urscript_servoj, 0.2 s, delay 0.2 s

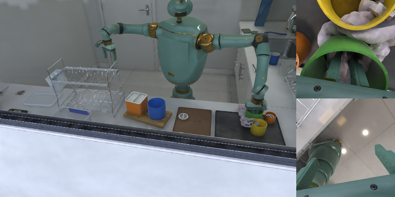R joints 90 72 -73 109 139 -129 83, 419 -386 261, 0 0 -100, 0 -100 0, 110. L joints 57 113 -104 95 117 -47 21, 133 652 36, 0 0 -100, 58 -82 0, 18. Torso joints 376. Base. Camera 1330 998 994, -55 -60 -57, -70 71 -7
servoj([1.5795, 1.2562, -1.2664, 1.8942, 2.4268, -2.2501, 1.4470]) # right
rq_move(0) # right
servoj([0.9914, 1.9687, -1.8138, 1.6632, 2.0471, -0.8166, 0.3675]) # left
rq_move(213) # left
set_torso([0.376])
set_base([0.000, 0.000, 0.0000])

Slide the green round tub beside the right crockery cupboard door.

servoj([1.5770, 1.2547, -1.2669, 1.8948, 2.4235, -2.2476, 1.4471]) # right
servoj([1.0282, 1.9649, -1.8410, 1.6542, 2.0455, -0.8246, 0.3629]) # left
rq_move(246) # left
set_torso([0.377])
set_base([0.000, 0.000, -0.0002])
